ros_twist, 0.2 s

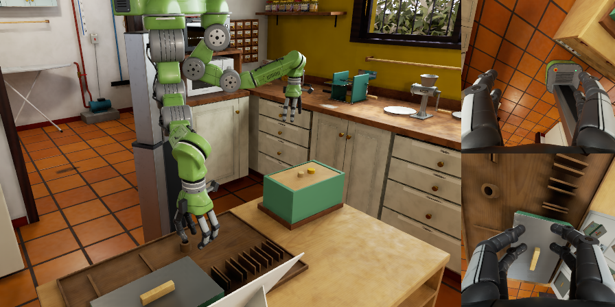R 375 -565 157, 0 1 -100, 97 -23 -1, 40, tips 18 -28 146, 18 28 147, -18 28 146, -18 -28 147. L 395 353 256, 0 0 -100, 0 -100 0, 126, tips 18 74 147, 18 -74 147, -18 -74 147, -18 74 147. Base. Camera 787 -1255 725, -38 85 -38, 92 40 -1

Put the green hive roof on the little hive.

right_twist: {linear: {x: -0.050, y: -0.155, z: -0.030}, angular: {x: 0.01, y: -0.01, z: -0.39}}
right_gripper: {position: 0.040}
right_thumb: {thumb_x: 0.000, thumb_y: 0.000, thumb_z: 0.000}
right_index: {index_x: 0.000, index_y: 0.000, index_z: 0.000}
right_middle: {middle_x: 0.000, middle_y: 0.000, middle_z: 0.000}
right_ring: {ring_x: 0.000, ring_y: 0.000, ring_z: 0.000}
left_twist: {linear: {x: 0.000, y: 0.000, z: 0.000}, angular: {x: 0.00, y: 0.00, z: 0.00}}
left_gripper: {position: 0.126}
left_thumb: {thumb_x: 0.000, thumb_y: 0.000, thumb_z: 0.000}
left_index: {index_x: 0.000, index_y: 0.000, index_z: 0.000}
left_middle: {middle_x: 0.000, middle_y: 0.000, middle_z: 0.000}
left_ring: {ring_x: 0.000, ring_y: 0.000, ring_z: 0.000}
cmd_vel: {linear: {x: 0.000, y: 0.000}, angular: {z: 0.00}}
